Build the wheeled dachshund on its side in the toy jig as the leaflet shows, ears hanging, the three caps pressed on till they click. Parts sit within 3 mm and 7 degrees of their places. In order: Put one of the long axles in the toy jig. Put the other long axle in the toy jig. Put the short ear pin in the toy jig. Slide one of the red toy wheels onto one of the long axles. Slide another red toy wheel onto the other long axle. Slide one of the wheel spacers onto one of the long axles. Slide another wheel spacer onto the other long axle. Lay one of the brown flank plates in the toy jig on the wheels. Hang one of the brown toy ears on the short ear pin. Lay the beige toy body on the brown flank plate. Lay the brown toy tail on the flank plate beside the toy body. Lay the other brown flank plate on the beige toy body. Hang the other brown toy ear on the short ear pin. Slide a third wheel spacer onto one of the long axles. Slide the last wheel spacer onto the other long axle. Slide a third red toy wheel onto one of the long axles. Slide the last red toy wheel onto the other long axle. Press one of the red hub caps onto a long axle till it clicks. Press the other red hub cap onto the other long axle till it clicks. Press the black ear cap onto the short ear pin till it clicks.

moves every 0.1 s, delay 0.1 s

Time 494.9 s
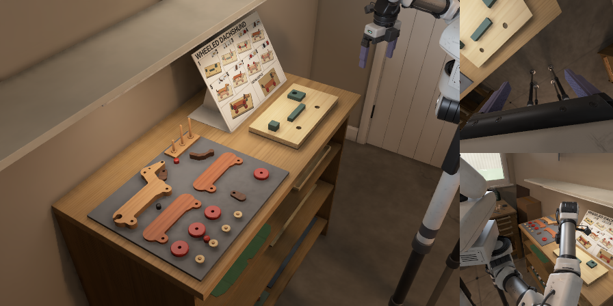C540 R610683574500600500584500554110e692660589

hold
B500502502
B501506506
B502512513
B503519520
B504526526
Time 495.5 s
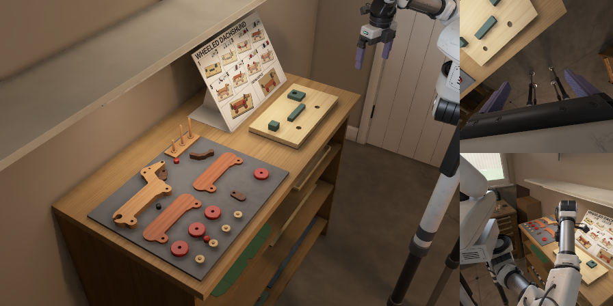C540 R603683570500600500583500556110e684661587

B504531532
B505536537
B505539541
B506542543
B506544545
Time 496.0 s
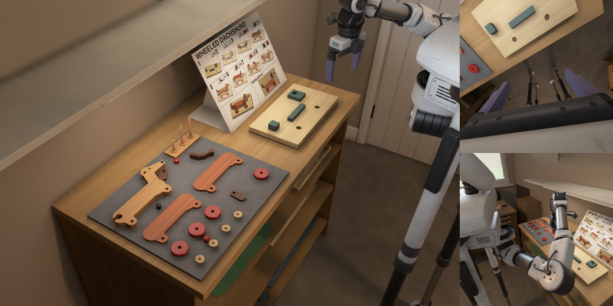C540 R573683550500600500575500567110e651660578

B506545546
B505544546
B505543545
B505541542
B505538539
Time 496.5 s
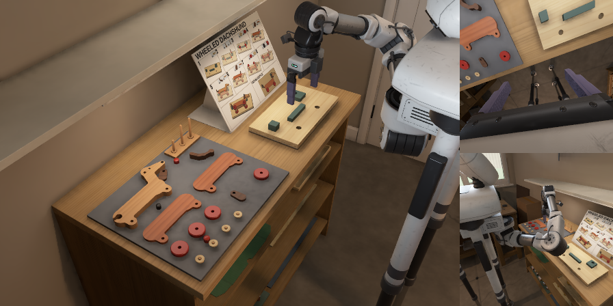C540 R543683524500600500564500577110e619660564

B505534535
B504529530
B503523524
B502517518
B502510511
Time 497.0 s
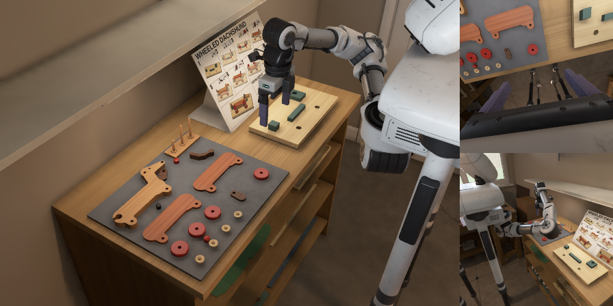C540 R523683501500600500555500583110e593660549

hold
hold
hold
hold
hold
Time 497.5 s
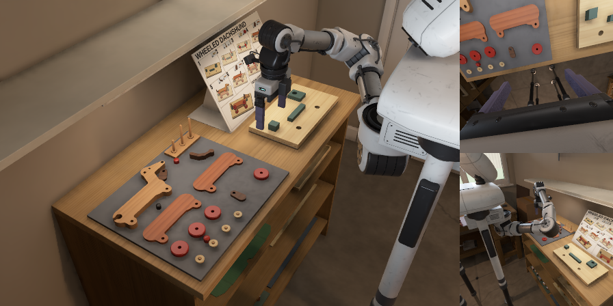C540 R521683499500600500554500584110e589660546

R492508503500501500460e502495499
R484517507500502500460e504488497
R475528513500505500460e505482495
R469536517500509500460e497490497
R463542521500512500460e485503501
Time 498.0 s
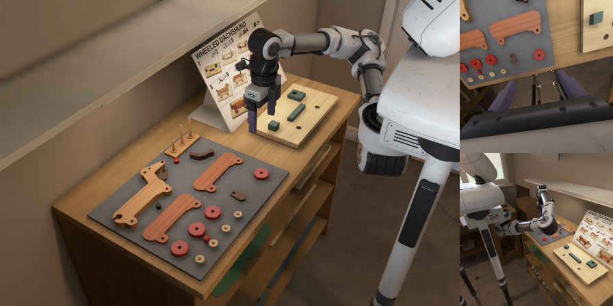C540 R512693504501600500560500580071e589655545

R458544523500514501463
R455544525500515501500
R454542526500515501500
R453538527501515501500
R451533528501515501500
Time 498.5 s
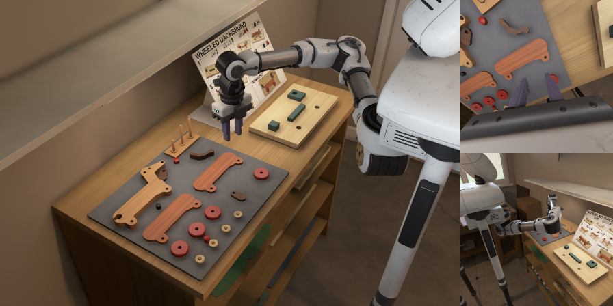C540 R490714517501600500578500562034e575663546

R446524529501515501500
R443516531500514500500
R445509530500510501500
R452506528501506501500
R463507522501503501500
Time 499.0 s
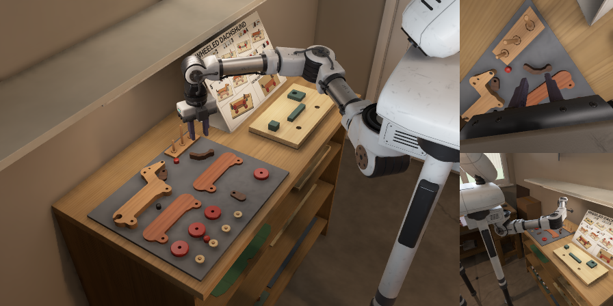C540 R466722530501600499589500546034e557667543

R473511515
R485515508
R494516503
R499512500
R500507499
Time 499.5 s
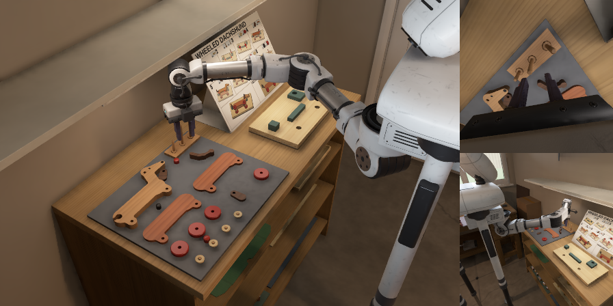C540 R457728536500600500589500545034e547671539

hold
hold
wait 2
R497502504
R495504509
R493507513
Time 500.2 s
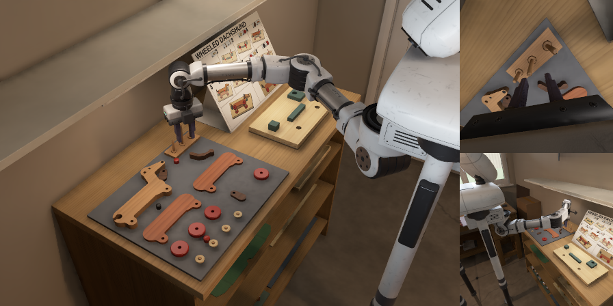C540 R456729537500600500589500545034e546672539

R492509515
R493509512
R495508508
R498505503
R500503501
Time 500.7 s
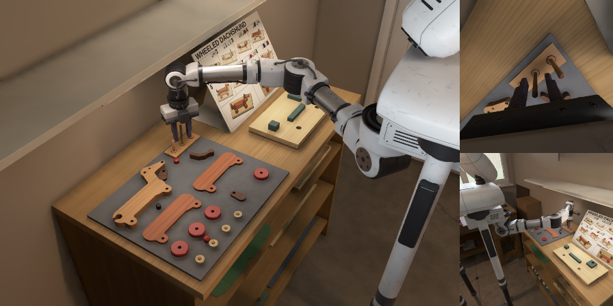C540 R453733542500600500589500545034e543674538

hold
hold
hold
R500500500500500500466
hold
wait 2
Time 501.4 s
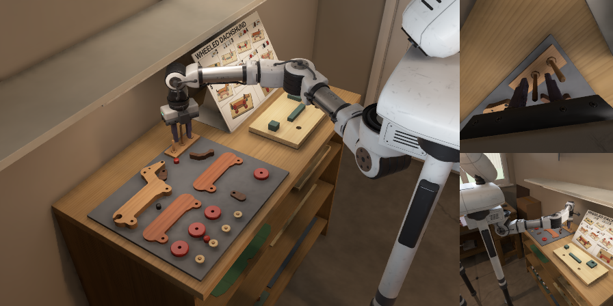C540 R453734543500600500589500545023e543675538

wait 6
R501500501
hold
hold
R501498502
R500495502
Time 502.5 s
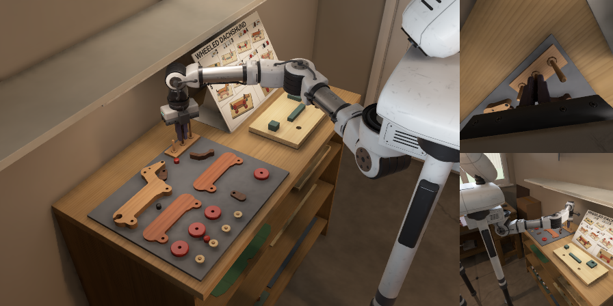C540 R453734543500600500589500545007e544675538

R500489502
R501484502
R508479502
R518477502500501500500
R536481505500504500500
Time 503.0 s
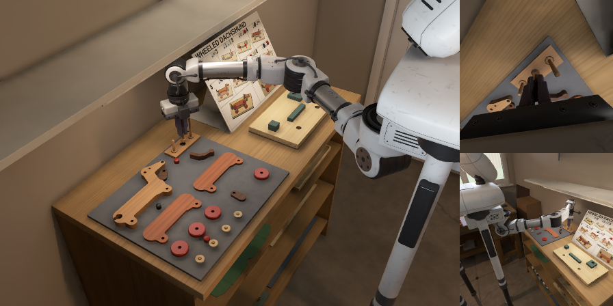C540 R455727543500600500589500545007e547670539

R553488507500507500500
R563495511499510500500
R566499513499512500500
R567500514499513499500
R567499514499512499500
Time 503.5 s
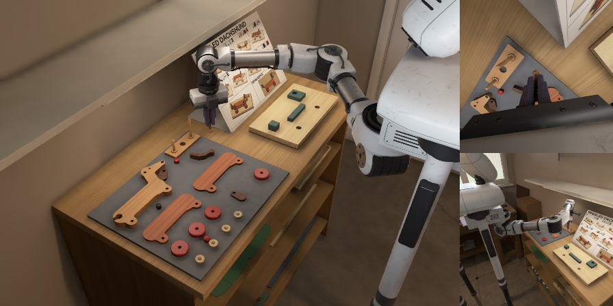C540 R480722547499600500595501533007e570667546

R566498513499512499500
R566499513500513499500
R566498512500513499500
R566498512500513500500
R566498512499512500500
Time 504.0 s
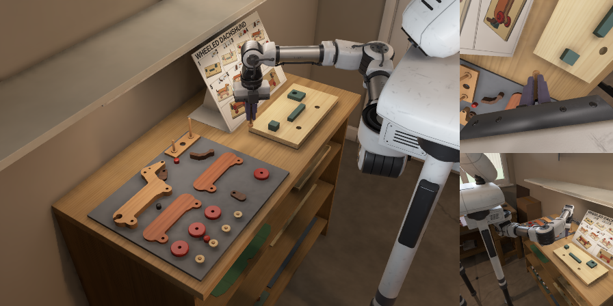C540 R513722553500600501599500511007e603666545

R565499512499511500500
R560500512499508499500
R553501510500505499500
R541505508500503499500
R529510506500501500500
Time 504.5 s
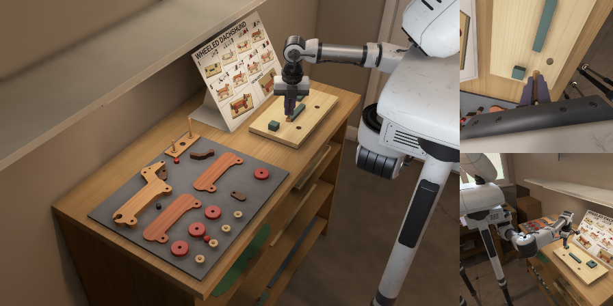C540 R546721559500600500600500495007e634666532

R514514504
R505515503
R500511501
R499506500
hold
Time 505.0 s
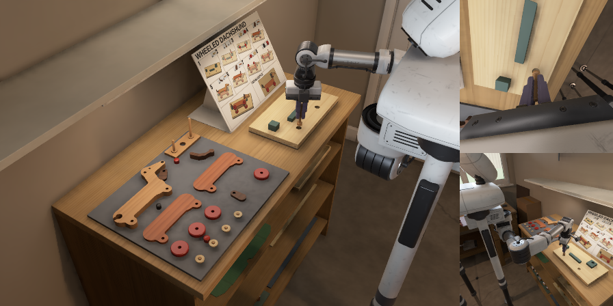C540 R552727561500600500600500494007e637669531

hold
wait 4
R500501500
R500503500
R500505500
R500506500
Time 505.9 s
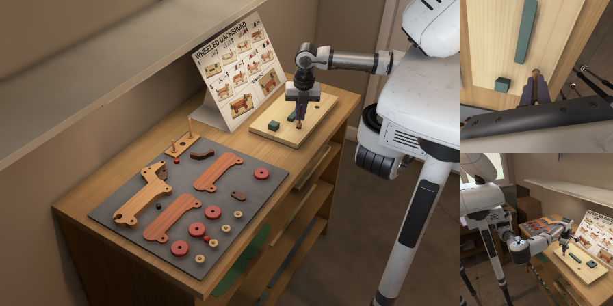C540 R552729561500600500600500494007e637670531

R500506499
R499506499
R499506500
R499506500
R499506500
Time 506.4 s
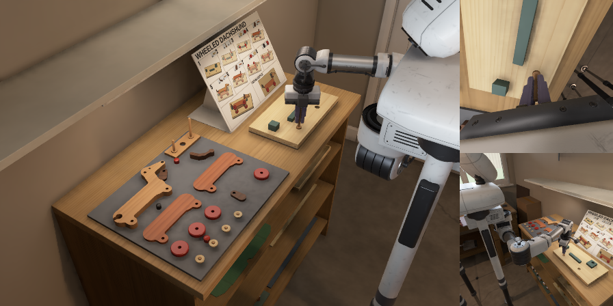C540 R551732560500600500600500494007e637672531

R500504500
hold
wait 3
R499500500500500500517
hold
hold
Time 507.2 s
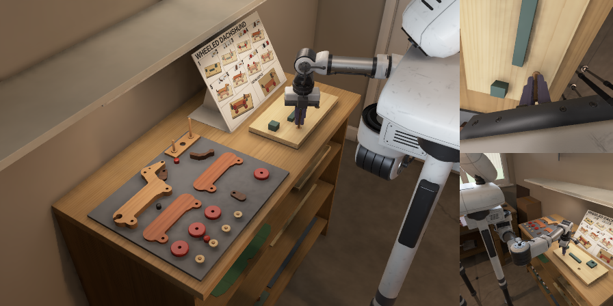C540 R551733560500600500600500494007e637672532

hold
hold
hold
R501497500
R501492500
R501480501
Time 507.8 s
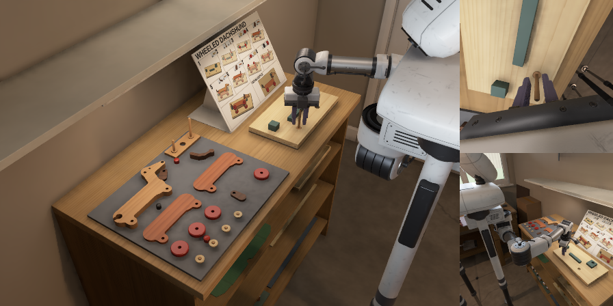C540 R551732560500600500600500494024e637671531

R500467501
R497461498
R493465492
R486476486
R477489481
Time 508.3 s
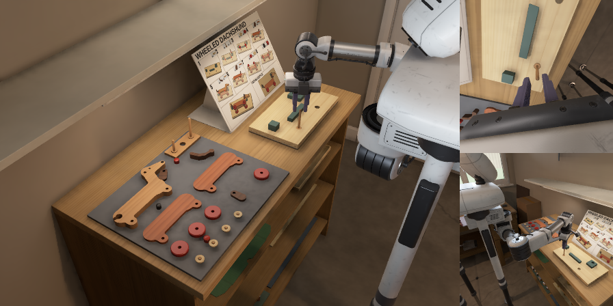C540 R550716559500600500600500494024e635663531

R463499481500500500510
R448504483
R437505487
R434507488
R434507490
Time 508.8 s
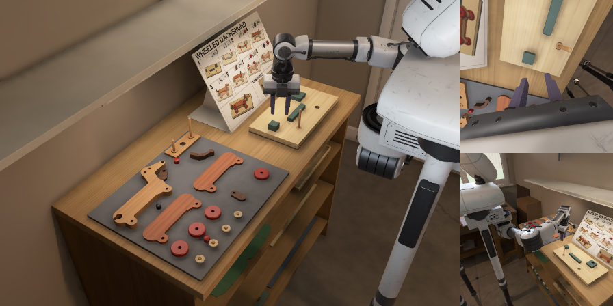C540 R530716551500600500600500494034e619661539

R435506493
R434505494
R434504493
R434505492
R433506493
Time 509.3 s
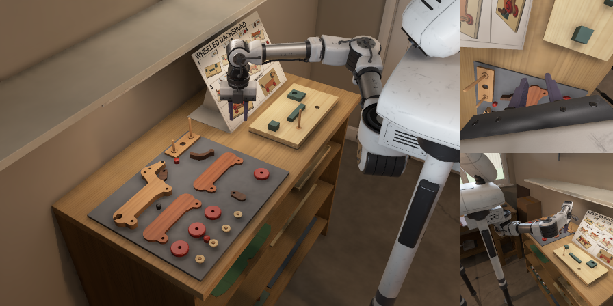C540 R496719547500600500600499494034e586662546

R436507494
R440506494
R450507495
R462510496
R477515499
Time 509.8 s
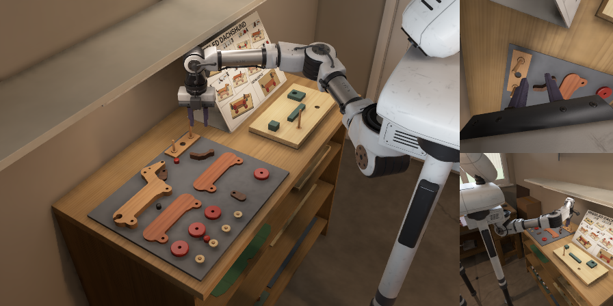C540 R463722544501600500600499494034e552666541

R490518501
R498515502
R501510502
hold
R500502501
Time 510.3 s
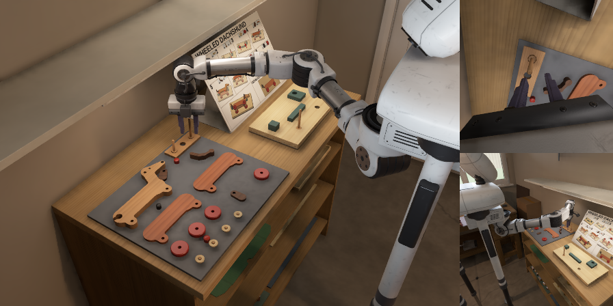C540 R459729544500600500600500494034e550669541

hold
R500500500
hold
R500500501
R500502505
R500504510
R500507515
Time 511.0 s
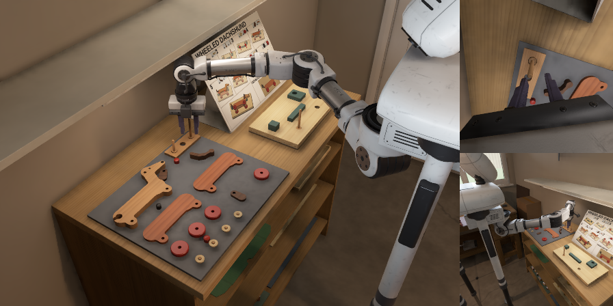C540 R459730546500600500600500494034e550670541

R499509518
R499510515
R499509510
R500505505
R500502502
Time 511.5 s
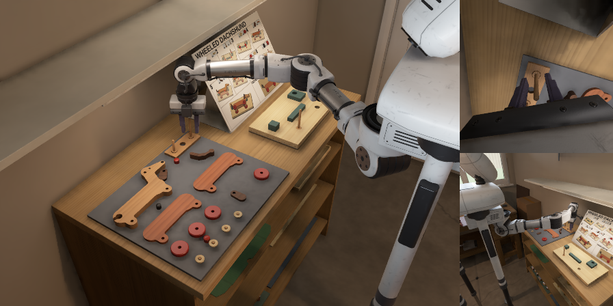C540 R459734552500600500600500494034e549672540

R500500501
R500500500500500500466
hold
hold
hold
hold
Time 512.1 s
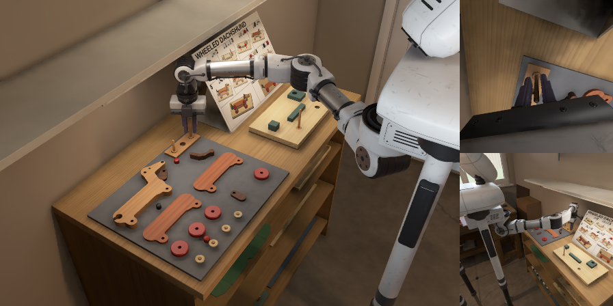C540 R459734552500600500600500494007e549672540

hold
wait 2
R500497501
R500493501
R499488500
R500485500
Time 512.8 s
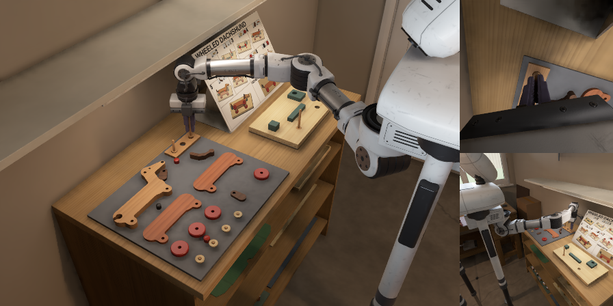C540 R459732553500600500600500494007e549671540

R509481502
R522479506
R540482512
R555488516
R565495520
